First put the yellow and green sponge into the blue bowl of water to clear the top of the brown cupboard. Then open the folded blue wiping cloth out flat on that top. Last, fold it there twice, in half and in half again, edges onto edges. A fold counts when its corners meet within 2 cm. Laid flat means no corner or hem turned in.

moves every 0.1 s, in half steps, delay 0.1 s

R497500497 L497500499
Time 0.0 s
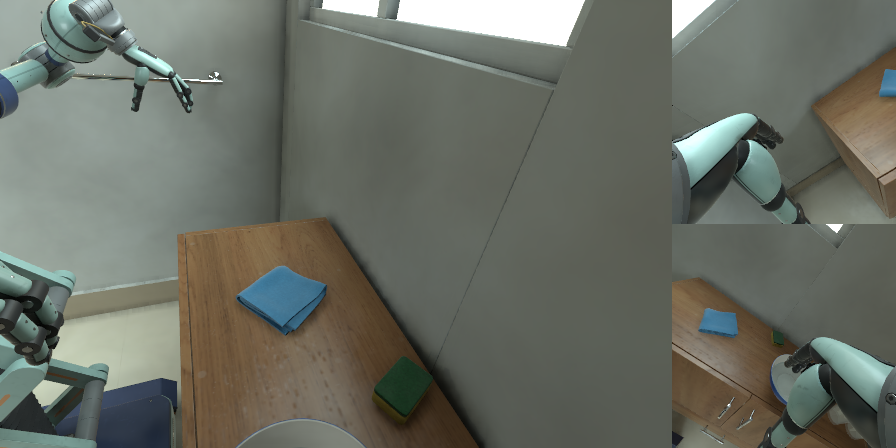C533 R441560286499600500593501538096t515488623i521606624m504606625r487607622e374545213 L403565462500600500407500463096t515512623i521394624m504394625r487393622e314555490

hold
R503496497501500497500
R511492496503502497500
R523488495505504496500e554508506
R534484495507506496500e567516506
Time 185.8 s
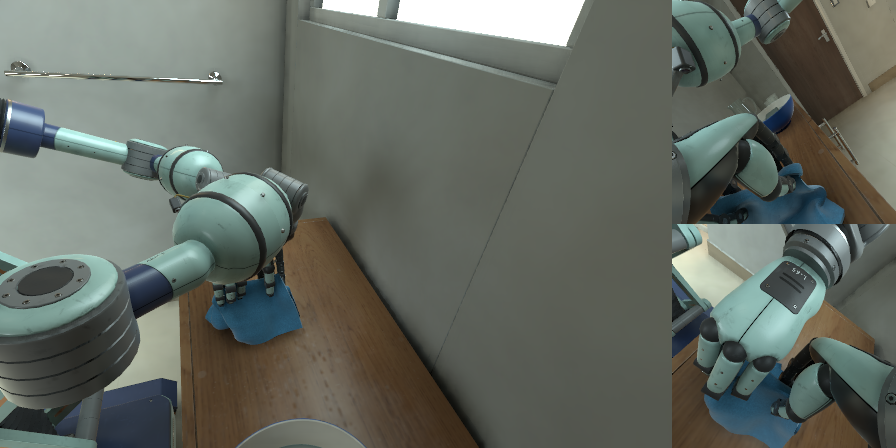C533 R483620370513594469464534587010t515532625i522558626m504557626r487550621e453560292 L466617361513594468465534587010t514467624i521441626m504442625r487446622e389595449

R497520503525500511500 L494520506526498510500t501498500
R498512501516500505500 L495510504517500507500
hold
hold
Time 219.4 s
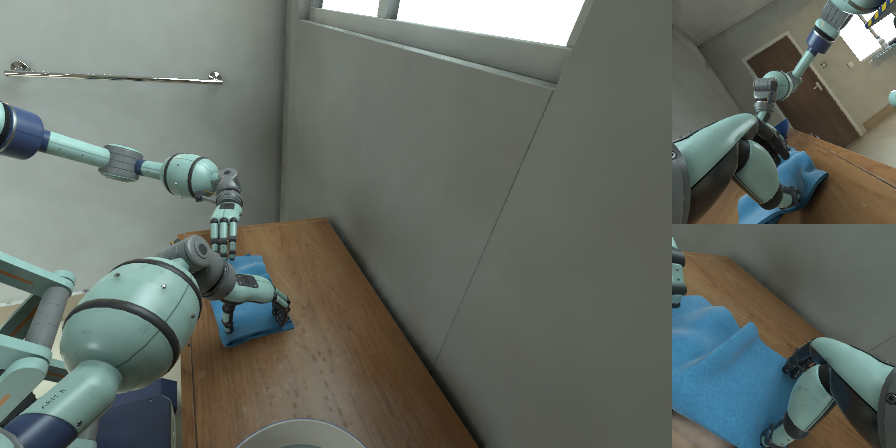C533 R477634361501600501587499549078t515501625i521593625m504593625r488594622e445578265 L452628403514577437484564575039t515480625i521426626m504426626r487426622e363608465

R490502474498520501500t499498500
R493502483498512501500
R496502493
R497502497500502500500
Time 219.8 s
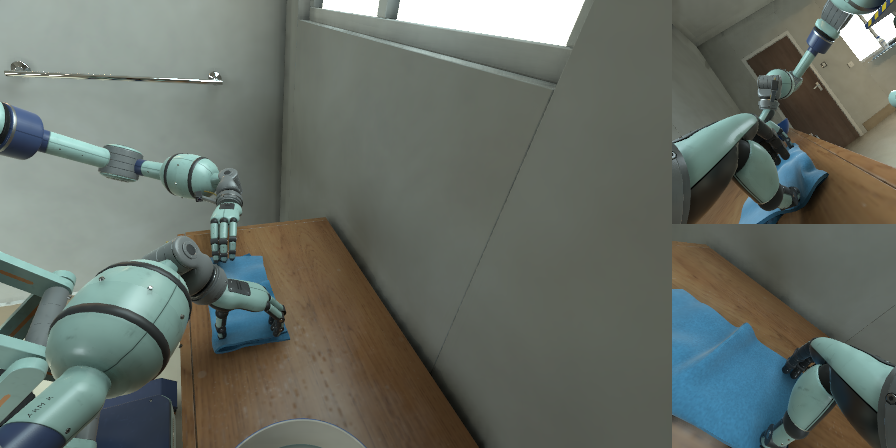C533 R476634357501600500592499538079t515499625i521593625m504593625r488594622e444578263 L452628403514577437484564575039t515480624i521426626m504426626r487426622e363608465

Rt500500499
hold
hold
Rm499500500 L504482499
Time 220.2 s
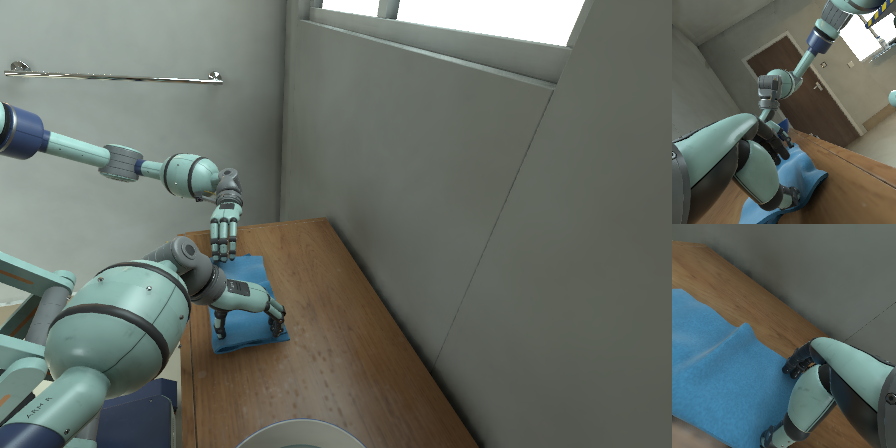C533 R476634356501600500593499538079t515499624i521593625m504593625r488594622e444578263 L452628403514577437484564575039t515480624i521426626m504426626r487426622e363608465

L515466501
Rt499501500 L540468506e555476476
Rt499501501 L562482509t500498500e577472458
L573494512t500496500e589470444
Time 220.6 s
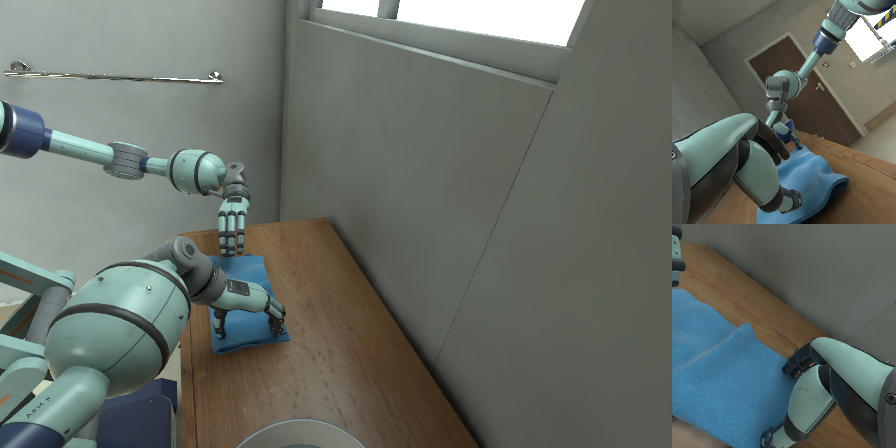C533 R476634356501600500593499538079t515500624i521593625m504593625r488594622e444578263 L458624404513577437484564575043t515484625i521426626m504426626r487426622e368605464

Ri500501500 L575498512e592466433
Rt500501500 L557496509
L537494505
L518496503
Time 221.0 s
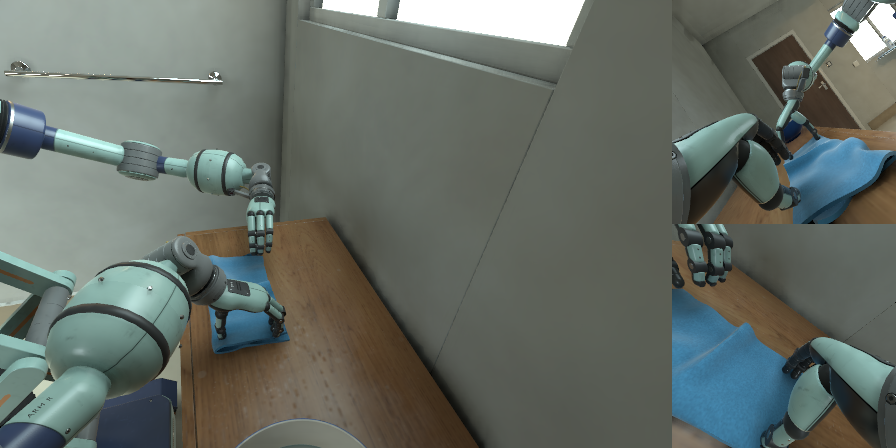C533 R476634356501600500593499538079t515500624i521593625m504593625r488594622e444578263 L473623406513576437484565575039t515481625i521426626m504426626r487426622e382599455

hold
hold
hold
Rm500499500
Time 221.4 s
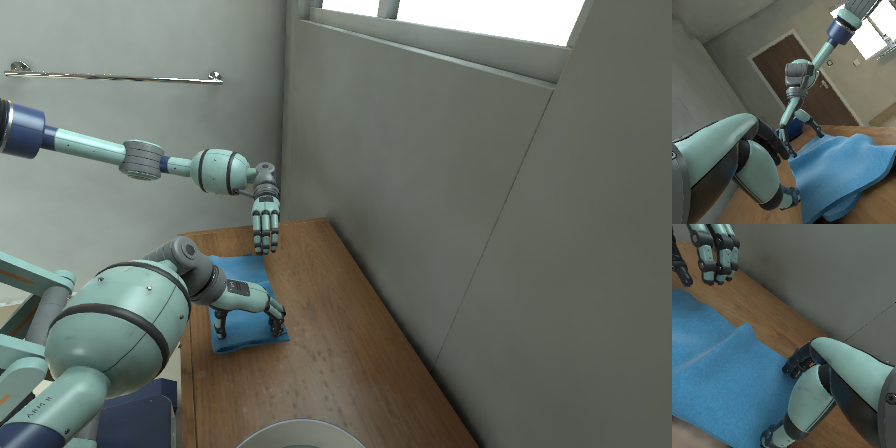C533 R476634356501600500593499538079t515500624i521593625m504594625r488594622e444578263 L474623406513577437484564575039t515481625i521426626m504426626r487426622e385598453

hold
Rm501499501 L495500497
Rt500501501
hold
